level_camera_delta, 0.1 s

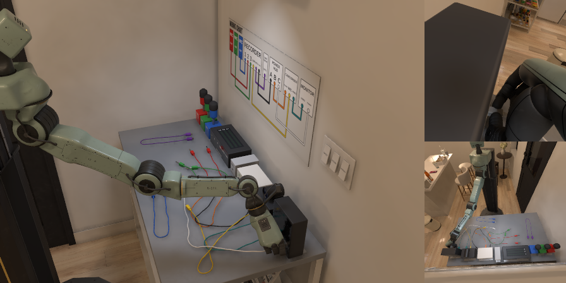R 226 1067 1012, 30 94 19, 21 12 -97, 0, tips 20 42 129, 24 67 132, 8 54 76, -14 51 68. Base. Camera 1894, -1 52 85, 100 1 0

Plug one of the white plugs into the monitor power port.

R506500501500500500501t505518491i504482488r500499501 B500500500
